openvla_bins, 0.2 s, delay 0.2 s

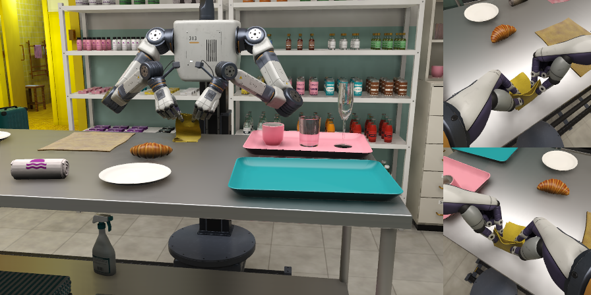R -160 -114 1769, 52 72 46, 1 53 -85, 0, tips 14 36 126, 17 52 126, 7 45 63, -10 43 56, -22 42 51. L -104 -113 1761, -39 69 61, 32 -52 79, 0, tips 15 -38 126, 16 -53 126, 7 -45 63, -10 -43 56, -22 -42 51. Base. Camera 1288, -1 -97 -24

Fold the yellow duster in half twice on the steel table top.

127 133 123 138 133 127 0 128 128 128 128 128 128 128 128 128 128 128 128 128 128 128 127 133 123 137 123 125 0 128 128 128 128 128 128 128 128 128 128 128 128 128 128 128 128 128 128
